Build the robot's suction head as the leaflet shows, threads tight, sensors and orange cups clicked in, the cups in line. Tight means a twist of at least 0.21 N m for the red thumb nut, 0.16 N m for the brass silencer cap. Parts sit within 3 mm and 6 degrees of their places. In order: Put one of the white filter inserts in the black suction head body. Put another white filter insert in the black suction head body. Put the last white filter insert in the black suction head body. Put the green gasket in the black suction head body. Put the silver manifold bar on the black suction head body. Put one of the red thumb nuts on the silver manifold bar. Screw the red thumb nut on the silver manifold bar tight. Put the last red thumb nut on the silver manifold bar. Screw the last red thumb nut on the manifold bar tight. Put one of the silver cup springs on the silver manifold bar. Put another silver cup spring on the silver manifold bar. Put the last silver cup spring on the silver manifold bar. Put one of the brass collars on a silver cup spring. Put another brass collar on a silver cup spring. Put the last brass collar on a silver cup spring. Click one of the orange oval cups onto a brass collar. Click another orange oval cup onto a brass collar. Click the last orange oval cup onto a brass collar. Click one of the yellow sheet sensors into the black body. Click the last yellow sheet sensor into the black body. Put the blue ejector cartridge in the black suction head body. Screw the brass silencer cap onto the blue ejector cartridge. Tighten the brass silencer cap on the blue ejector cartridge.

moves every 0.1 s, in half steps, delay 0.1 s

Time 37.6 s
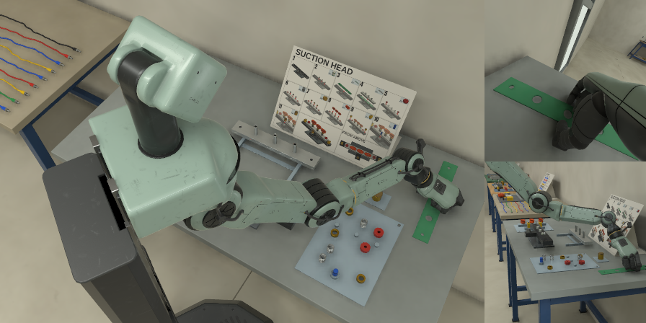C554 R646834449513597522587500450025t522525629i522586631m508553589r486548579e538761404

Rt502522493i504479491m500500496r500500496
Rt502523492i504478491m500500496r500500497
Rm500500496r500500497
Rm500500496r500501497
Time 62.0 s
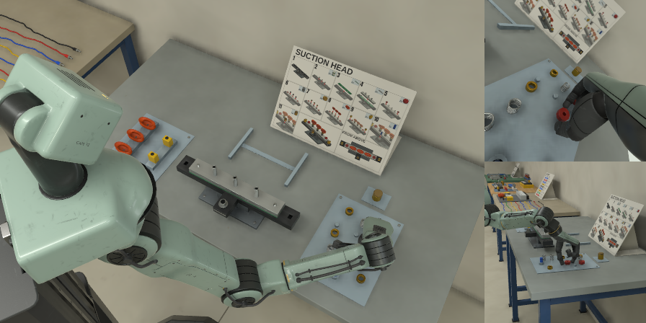C554 R582827405500600500537500593019t519530648i520584650m508553590r487548580e491778359

Rt500503500
Rt500503500i500497500
Rt500503500i500497500
Rt500503500i500497500
Rt500499500i500501500
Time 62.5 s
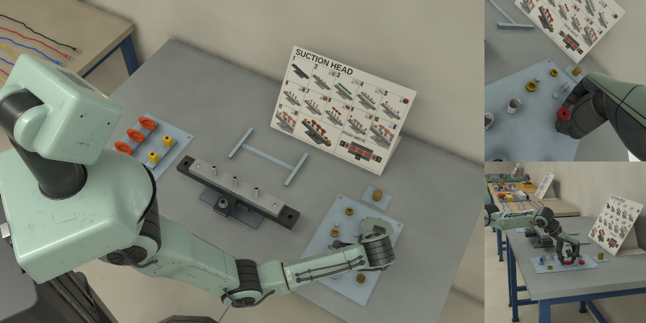C554 R582827405501600500537500593014t520534649i521581650m508553590r487548580e491778359

Rt500504499i500496499m500500499r500500499
Rt501510498i501490498m500500496r500500496
Rt501514496i502486496
Ri502487497m500500496r500500496
Rt501514497i502487497m500500496r500500497
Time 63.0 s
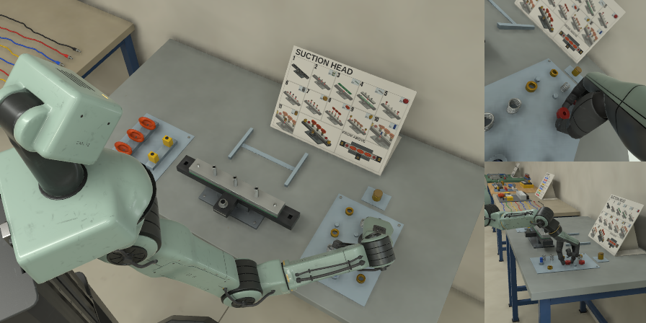C554 R582827405500600500537500593011t520535648i521579649m508553586r487548576e491778359

Rt501514497m500500496r500500497
Rm500500496r500501497
Rm500500496r500501497
R500496500
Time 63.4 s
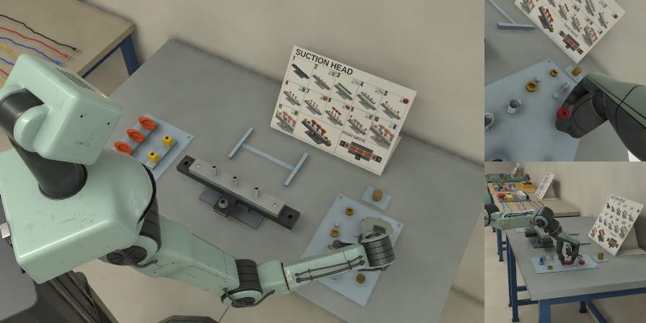C554 R582827405500600500537500593011t520536648i521579650m508553581r487549572e491778359

R500478500i502486496m500500497r500501497
R498456502
R485436508500498500500m500501498r500501498
R470424516500496502500
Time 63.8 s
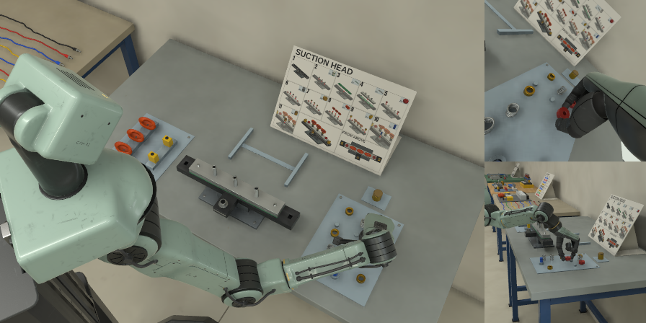C554 R581820406501600500537500593011t520536648i521579650m508553577r487550569e491777359

R448424525500494502500m500501499r500501499
R433432533500494502500
R422442540500492502500
R418448543500492502500
